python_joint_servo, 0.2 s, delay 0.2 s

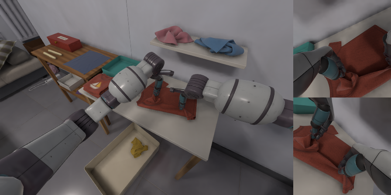R joints 96 42 -88 108 43 -76 75, 709 -97 793, -16 0 -99, 99 -5 -15, 0, tips 23 50 154, 31 64 155, 10 63 156. L joints 71 19 -40 88 32 -96 32, 783 70 795, -34 3 -94, -94 8 34, 0, tips 17 -51 153, 30 -60 153, 6 -66 154. Torso joints 430. Base. Head 12 48. Camera 216 17 1382, 65 14 -74, 21 -98 0
right.servo_j([1.679, 0.727, -1.532, 1.889, 0.755, -1.323, 1.315])
right.gripper.move(0.000)
right.move_thumb(0.023, 0.050, 0.154)
right.move_index(0.031, 0.064, 0.155)
right.move_middle(0.010, 0.063, 0.156)
left.servo_j([1.243, 0.330, -0.700, 1.534, 0.556, -1.673, 0.562])
left.gripper.move(0.000)
left.move_thumb(0.017, -0.051, 0.153)
left.move_index(0.030, -0.060, 0.153)
left.move_middle(0.006, -0.066, 0.154)
torso.move(0.430)
base.move(0.000, 0.000, 0.000)
head.move(0.209, 0.837)

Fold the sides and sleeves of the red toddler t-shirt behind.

right.servo_j([1.684, 0.725, -1.529, 1.858, 0.798, -1.282, 1.234])
right.move_thumb(0.026, 0.089, 0.136)
right.move_index(0.028, 0.040, 0.144)
right.move_middle(0.007, 0.049, 0.148)
left.servo_j([1.243, 0.330, -0.700, 1.530, 0.555, -1.670, 0.561])
left.move_thumb(0.023, -0.069, 0.147)
left.move_index(0.029, -0.054, 0.151)
left.move_middle(0.006, -0.061, 0.152)
head.move(0.209, 0.838)
